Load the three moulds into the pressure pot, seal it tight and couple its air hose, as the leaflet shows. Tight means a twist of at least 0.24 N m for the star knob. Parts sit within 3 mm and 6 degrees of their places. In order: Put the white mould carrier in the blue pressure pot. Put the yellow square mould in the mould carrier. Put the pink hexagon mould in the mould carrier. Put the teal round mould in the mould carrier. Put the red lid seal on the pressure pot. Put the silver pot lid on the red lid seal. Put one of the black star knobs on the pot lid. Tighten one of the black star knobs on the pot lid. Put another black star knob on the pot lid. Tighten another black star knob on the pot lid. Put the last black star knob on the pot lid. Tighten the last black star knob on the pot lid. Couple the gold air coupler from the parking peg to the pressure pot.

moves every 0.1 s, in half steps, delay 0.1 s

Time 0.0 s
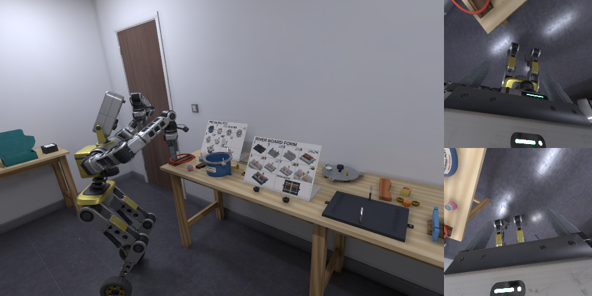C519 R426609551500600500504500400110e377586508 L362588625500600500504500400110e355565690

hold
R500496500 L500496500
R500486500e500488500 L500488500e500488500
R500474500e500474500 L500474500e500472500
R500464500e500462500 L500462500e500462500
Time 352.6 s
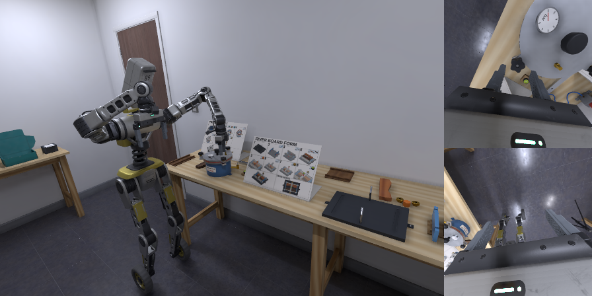C519 R422569481500600500435500424110e358546483 L492631597500600500533500594050e470542657

L501518502500510500500
L503528501500518500500
L502534499500522500500
L500534500500520500500
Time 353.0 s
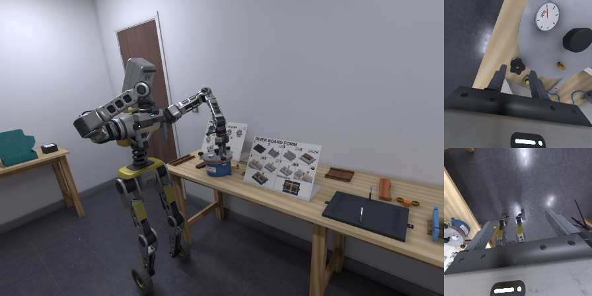C519 R422569481500600500435500424110e358546483 L492636598500600501543500590047e472544655

L500528500499516498500
L501522502499512498500
L500514500500510500500
L502506499
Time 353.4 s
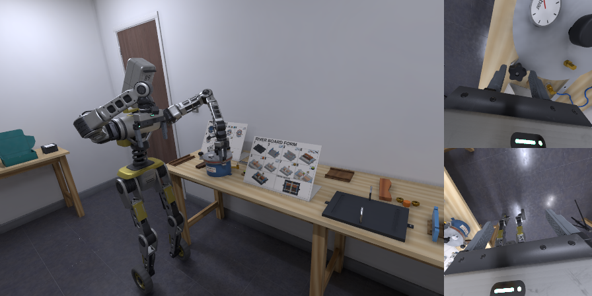C519 R422569481500600500435500424110e358546483 L492641598500600500553500585047e473546654

hold
hold
L497500499500500500503
L496500497500500500460
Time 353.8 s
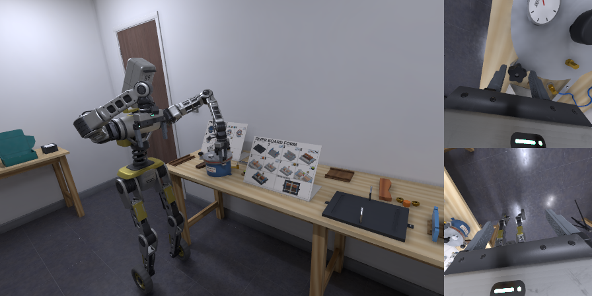C519 R422569481500600500435500424110e358546483 L492642597500600500554500584047e473546654

L496500497500500500460
L499500498500500500464
hold
hold
hold
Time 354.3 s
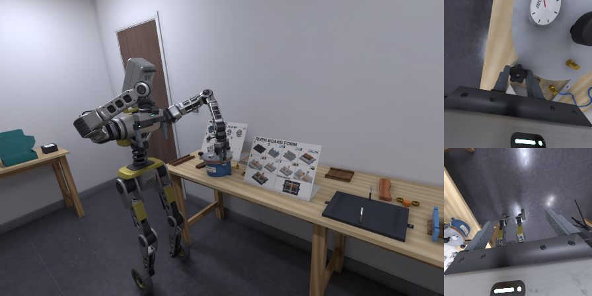C519 R422569481500600500435500424110e358546483 L492642597500600500554500584033e473546654

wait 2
L498500501500502500500
L497500499500504500500
L497500499500506500500
hold
L497500499500508500500
L497500499500510500500
hold
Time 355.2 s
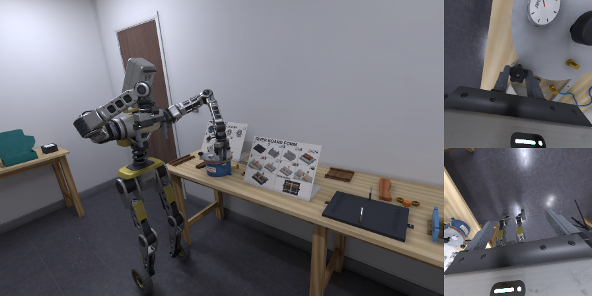C519 R422569481500600500435500424110e358546483 L492642597500600500556500583033e473546654

hold
hold
L499500498501504502517
hold
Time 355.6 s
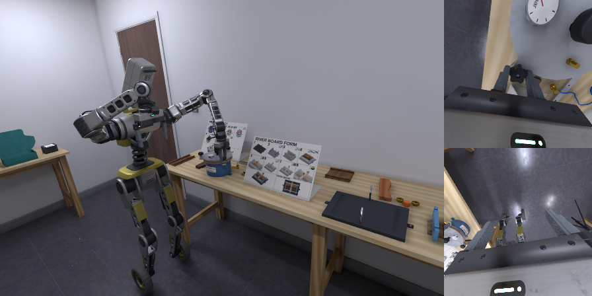C519 R422568481500600500435500424110e358546483 L492642597500600500557500582038e473546654

hold
hold
hold
hold
hold
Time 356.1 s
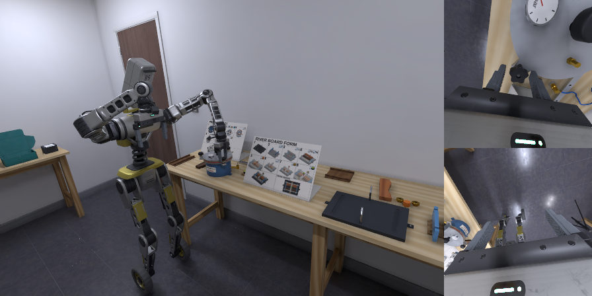C519 R422569481500600500435500424110e358546483 L492642597500600500558500581050e473546653

hold
L497484499500504500500
L498466501500506500500
L500448504500512500500e487492530
L501440511500518500500
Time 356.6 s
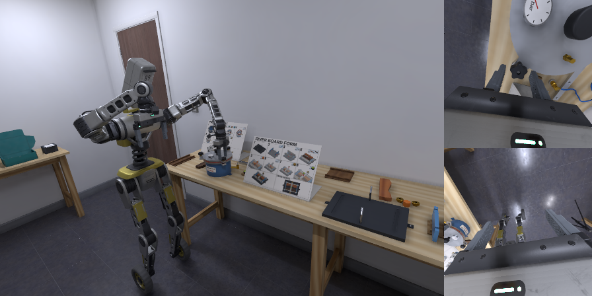C519 R422569481500600500435500424110e358546483 L491635597500600500562500578050e472545657

L506456522497526499500
L511480533497532499500
L515492540497534499500
L516494541497536499490
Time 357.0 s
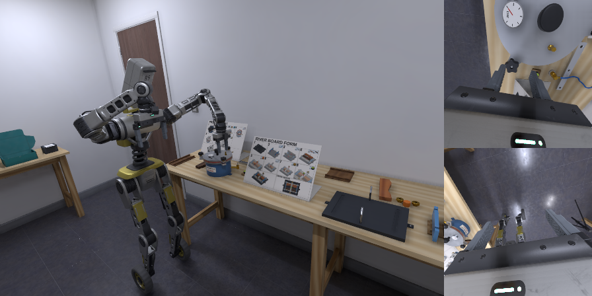C519 R422569481500600500435500424110e358546483 L494629604500600498578501562050e468547667

L516496541496536497500
L515496540496536497500
L514496541499536498500
L514496541499536498500
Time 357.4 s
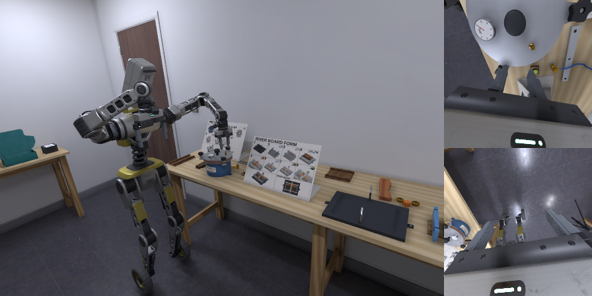C519 R422569481500600500435500424110e358546483 L497627613501600495592501538040e464554677

L513496543497536499500
L513496543497536499500
L514496541496536497500
L513496539496536497500
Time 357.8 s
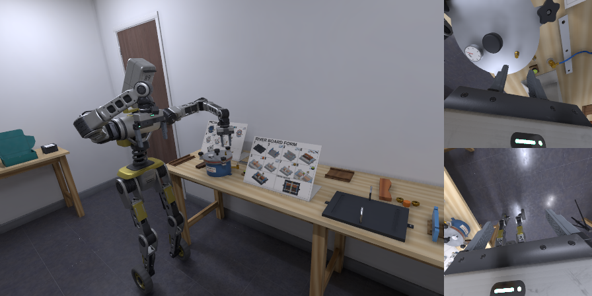C519 R422569481500600500435500424110e358546483 L500626622501600492599500512040e459567686

L510498538497536499500e481564520
L508500539498534501500
L505502538497534502500
L506502536495536503500
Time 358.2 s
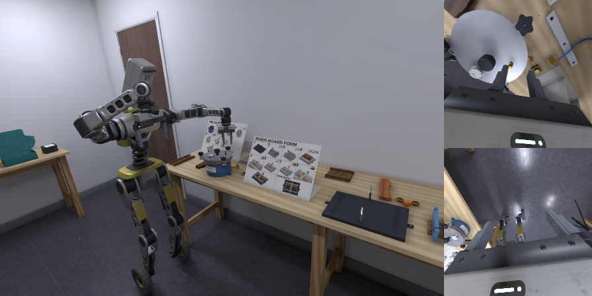C519 R422569481500600500435500424110e358546483 L501626629498599490599501489040e455577689

L506506536497536502500
L506506536497536502500
L504504536497536502500
L504504536497536502500
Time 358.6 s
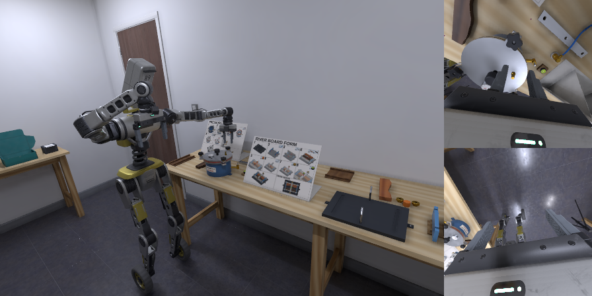C519 R422569481500600500435500424110e358546483 L502627637493599487592501462040e452585690

L504504536495536503500
L504506536495536503500
L504506536497536502500
L506504536497534502500
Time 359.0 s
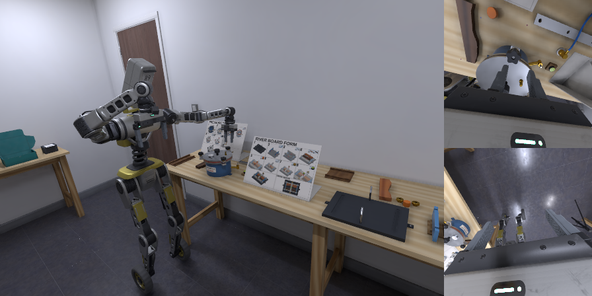C519 R422569481500600500435500424110e358546483 L503628646487598486577501436040e450588691

L504502532497532502500
L503502526497528502500
L505500520498520501500
L503500514498514501500
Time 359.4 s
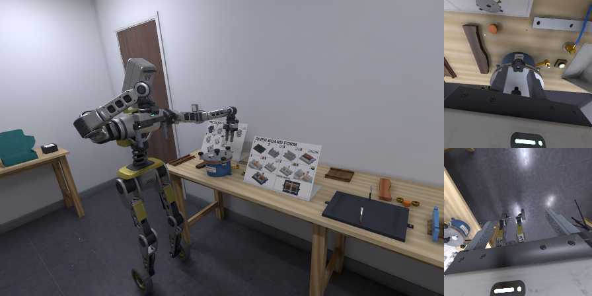C519 R422569481500600500435500424110e358546483 L504629652483598486562500421040e450588691

L502500508
hold
hold
hold
B504500500
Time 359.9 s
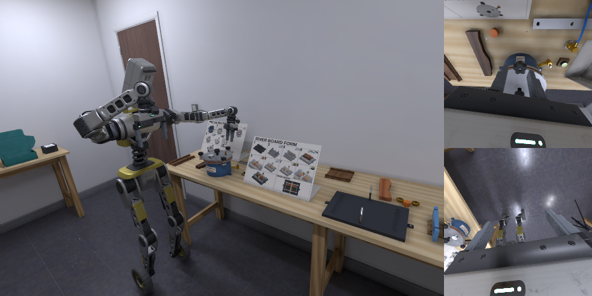C519 R422569481500600500435500424110e358546483 L505629653482597486559499420040e450588691

B516500500
B532500500
B545500500
B552500500
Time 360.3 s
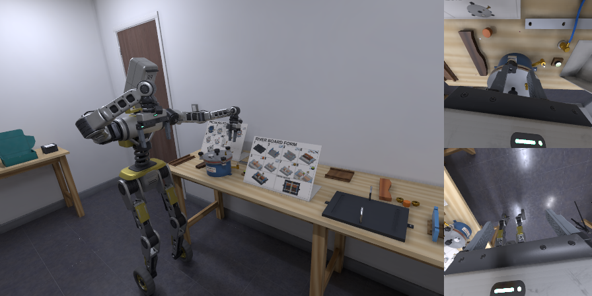C519 R431568473500600500435500424110e367546475 L514629645482597486560499420040e459588683

B552500500
B544500500
B531500500
B514500500
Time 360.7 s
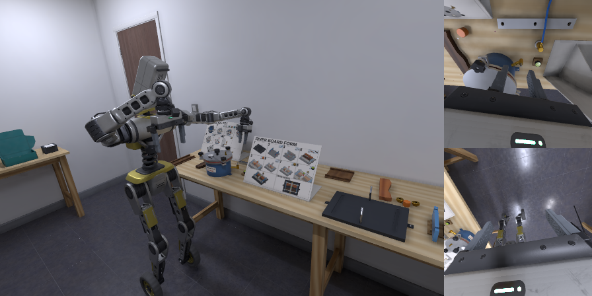C519 R446569461500600500435500424110e379546465 L528629633482597487559500420040e472588672

hold
hold
hold
hold
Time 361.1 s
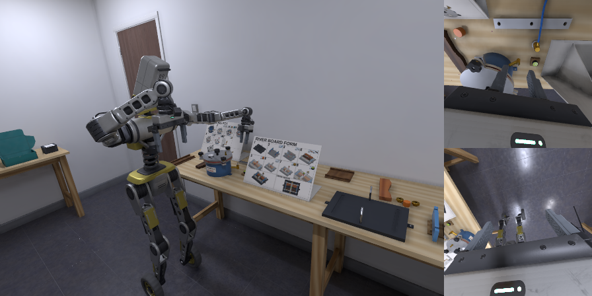C519 R446568460500600500435500424110e382546463 L529629632482597486560499420040e474588670

hold
hold
L503508496500500500496
L508520491
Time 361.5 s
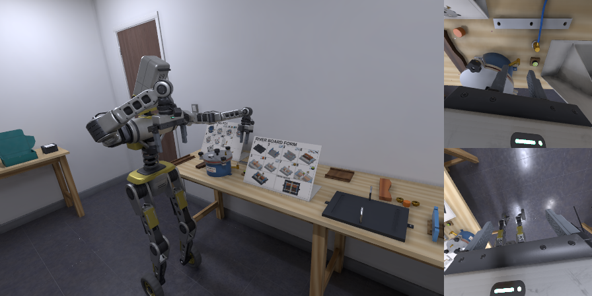C519 R446568460500600500435500424110e382546463 L529629632482597486559499420040e474588670

L513536486
L515546482
L516552480
L514550480
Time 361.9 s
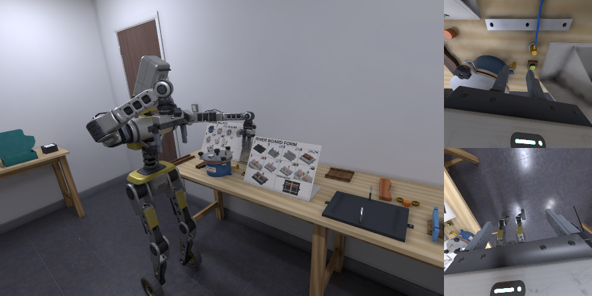C519 R447569460500600500435500424110e382546463 L532639628482597487559500420036e478583669

L514544485e522476486
L514538488
L514536488
L512542484
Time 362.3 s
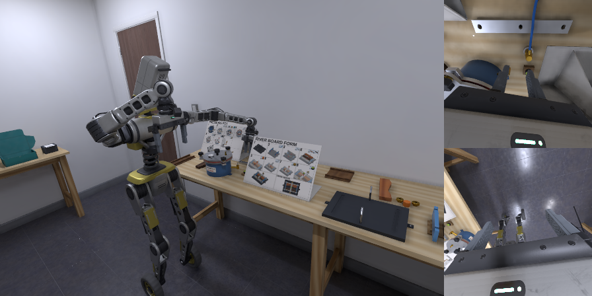C519 R447569460500600500435500424110e382546463 L535648625482597486560500420036e481583665

L513546479
L512544480
L510536481
L507528484
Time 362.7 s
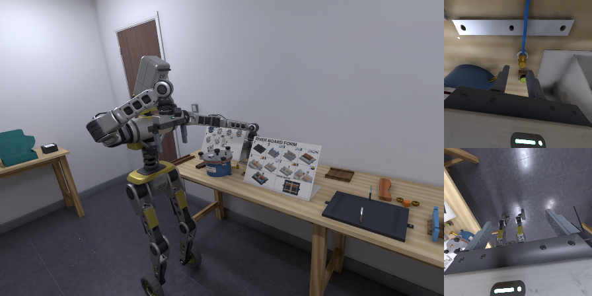C519 R447569460500600500435500424110e382546463 L538657621482597486560500420036e483594660

L506520490
L503512496
hold
hold
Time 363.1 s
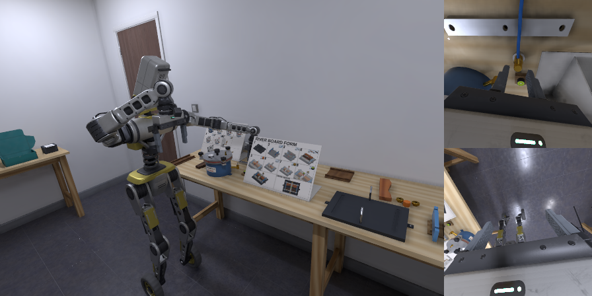C519 R447569460500600500435500424110e382546463 L538660620482597486559500420036e484596658

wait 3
L499504498500500500497
L499512498
L499520498
L499526498
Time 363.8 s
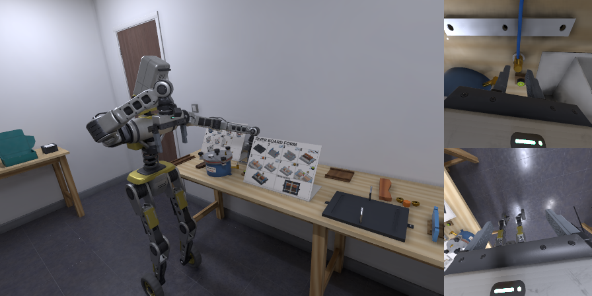C519 R447569460500600500435500424110e382546463 L538661619482597486559500420033e483597658

L498526501
L500520500
L499516498
L497512499
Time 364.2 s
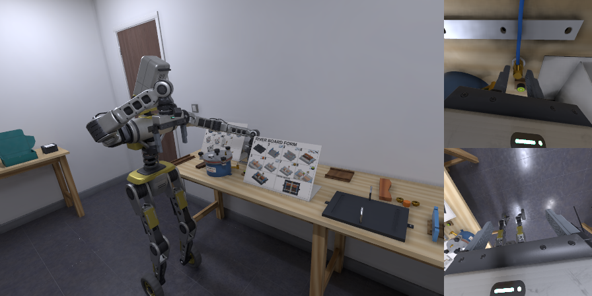C519 R447569460500600500435500424110e382546463 L538666619482597486560500420033e483600656

L498506501
hold
hold
hold
L500500500500500500467
